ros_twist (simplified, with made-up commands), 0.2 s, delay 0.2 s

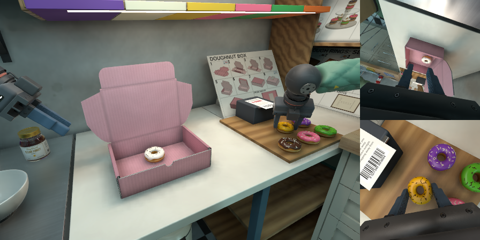R 581 -484 37, 28 -34 -90, -78 -63 0, 55. L 705 197 184, -14 -63 -76, 99 -10 -10, 33. Base. Camera 246 170 354, 78 -47 -40, -53 -85 -4

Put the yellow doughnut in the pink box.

right_twist: {linear: {x: 0.000, y: 0.001, z: 0.008}, angular: {x: 0.00, y: 0.00, z: 0.00}}
right_gripper: {position: 0.055}
left_twist: {linear: {x: 0.000, y: 0.000, z: 0.000}, angular: {x: 0.00, y: 0.00, z: 0.00}}
left_gripper: {position: 0.033}
cmd_vel: {linear: {x: 0.000, y: 0.000}, angular: {z: 0.00}}
